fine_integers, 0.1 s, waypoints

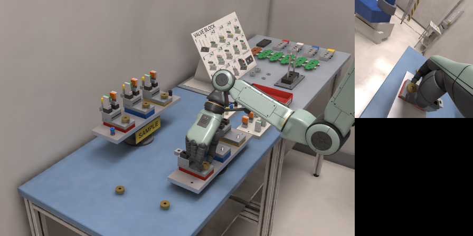R 526 -6 958, 0 0 -100, 31 95 0, 16, tips 20 31 149, 21 79 150, 8 52 85, -13 49 75. Base. Camera 228 1074 1763, 29 -82 -50, -94 -34 0
52614,-565,95750,4924,31006,-52,1582,1968,3065,14885,2102,7898,15020,776,5216,8502,-1336,4873,7543,0,0,0

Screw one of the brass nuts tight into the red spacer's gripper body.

52626,-635,95633,5006,31036,42,2215,1963,2782,14887,1993,8431,15024,776,5216,8752,-1336,4873,7794,-3,0,4
